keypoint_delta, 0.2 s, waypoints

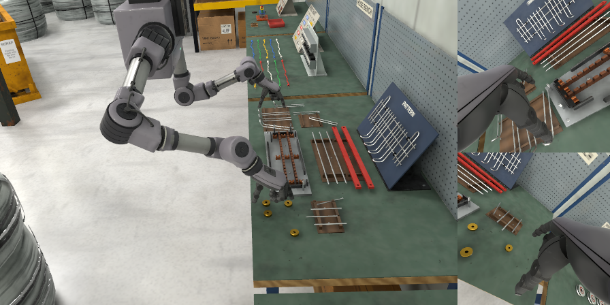R 84 768 956, 0 100 0, 100 0 -3, 71, tips 15 -12 123, 26 104 125, 5 45 81, -11 40 79, -27 39 84. L 150 803 1713, 0 100 0, -100 0 3, 71, tips 15 12 123, 26 -104 124, 5 -43 75, -11 -40 66, -27 -38 60. Base. Camera 955, -4 52 85, 100 7 0

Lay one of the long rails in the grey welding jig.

R500500500504500500495500500t500500500i500500500m500499493r500499488l500498479 L500500500496500500504500500t500500500i500500500m500500500r500500500l500500500 B500500500
